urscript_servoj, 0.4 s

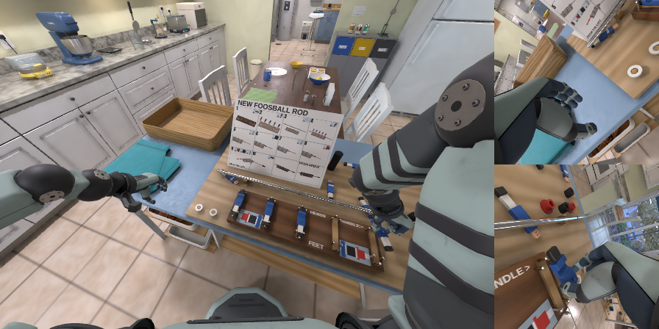R joints 150 -1 -13 133 33 -20 67, 309 -402 925, -22 1 -98, -6 -100 1, 10, tips 13 23 104, 13 54 105, 6 38 53, -8 35 47. L joints 157 70 27 128 48 3 -59, 438 289 939, -1 0 -100, -94 35 1, 38, tips 12 -14 104, 18 -65 105, 3 -65 105, -10 -65 102. Torso joints 679. Base. Camera 133 0 1412, 68 -2 -73, -2 -100 0
servoj([2.6176, -0.0174, -0.2273, 2.3281, 0.5844, -0.3519, 1.1745]) # right
rq_move(223) # right
set_thumb([0.013, 0.023, 0.104]) # right
set_index([0.013, 0.054, 0.105]) # right
set_middle([0.006, 0.038, 0.053]) # right
set_ring([-0.008, 0.035, 0.047]) # right
servoj([2.7393, 1.2300, 0.4658, 2.2367, 0.8464, 0.0516, -1.0286]) # left
rq_move(134) # left
set_thumb([0.012, -0.014, 0.104]) # left
set_index([0.018, -0.065, 0.105]) # left
set_middle([0.003, -0.065, 0.105]) # left
set_ring([-0.010, -0.065, 0.102]) # left
set_torso([0.679])
set_base([0.000, 0.000, 0.0000])

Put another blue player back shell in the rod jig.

servoj([2.5712, 0.0439, -0.2199, 2.2954, 0.6185, -0.4731, 1.3750]) # right
rq_move(255) # right
set_thumb([0.014, 0.037, 0.100]) # right
set_index([0.015, 0.039, 0.100]) # right
servoj([2.7386, 1.2314, 0.4650, 2.2366, 0.8460, 0.0524, -1.0301]) # left
rq_move(133) # left
set_thumb([0.012, -0.014, 0.105]) # left
